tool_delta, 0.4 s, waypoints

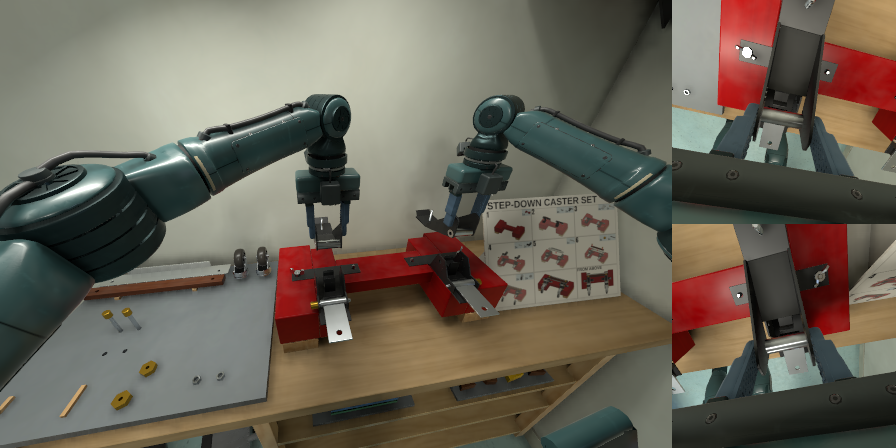R 280 247 433, -1 100 1, 98 1 18, 52. L -17 246 384, -1 100 0, 98 1 18, 52. Base. Head -15 31. Camera 520, 0 52 86, 100 0 0

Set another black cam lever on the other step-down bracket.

R496498521499501502490 L493499523500501500490 B500500500
